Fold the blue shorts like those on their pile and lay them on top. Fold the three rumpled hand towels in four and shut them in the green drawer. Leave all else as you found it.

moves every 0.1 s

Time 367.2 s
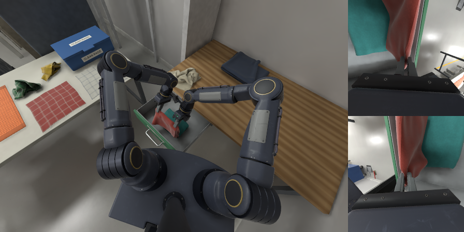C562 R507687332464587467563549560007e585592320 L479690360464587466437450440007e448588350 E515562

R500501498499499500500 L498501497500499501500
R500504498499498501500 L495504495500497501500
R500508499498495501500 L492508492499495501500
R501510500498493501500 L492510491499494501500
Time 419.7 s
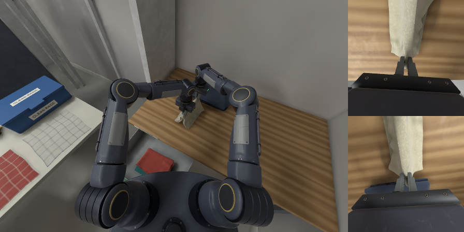C555 R547673407500600500420500560008e573596334 L522673374500600501581500441008e458587335 E500555

R498465492500504500500 L492465497500505500500
R497469491500507500500 L489470496500507500500
R495474489500511500500e505485494 L486474496500511501500
R491478485500515500500 L480478495499515501500
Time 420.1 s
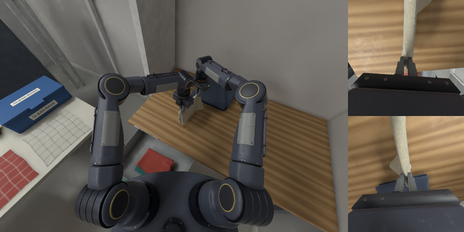C555 R545660404500600500426500567008e575588331 L518660373500600501574501433008e453579333 E500555

R489482480500517500500 L474482495499517500500e475493495
R485485477500517500500 L469485496500517500500e471494494
R483486474500517500500 L466487496500517500500e470493493
R481488473500517500500 L466489496500517500500e471493492
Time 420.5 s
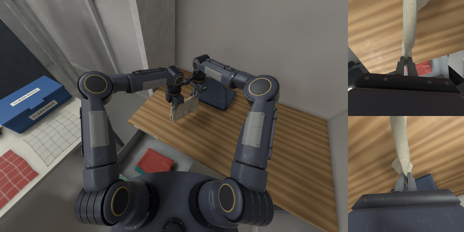C555 R539653394500600501446499584008e577579327 L504653372500600500553500415008e442576330 E500555

R481491473500517501500 L466492496500517500500e472495491
R481494472499518501500 L466494496500518501500e473497491
R481495472499518500500 L469496495500518501500
R480497471499518500500 L470498494499518500500
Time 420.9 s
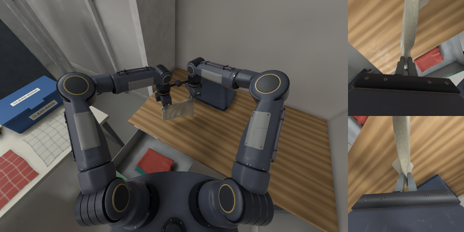C555 R532650384500600500466499594008e577571323 L492651370500600501534501406008e430573326 E500555

R478499470499518500500 L470499494499518500500
R478500471499517500500 L471500494499517500500
R477500471499517500500 L472500495499517501500
R477501472498517500500 L474500495499517501500
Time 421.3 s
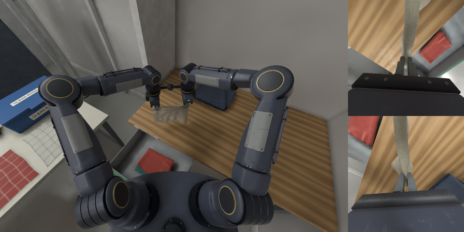C555 R521651371499600499493501600008e574565320 L479651369500600499507499400008e421572322 E500555

R477500472498517500500 L474499495499517501500e481504492
R477500472499516500500 L476500494499516500500
R476501472499517500500 L476501494498516500500
R476501473499516500500 L477501495499516501500
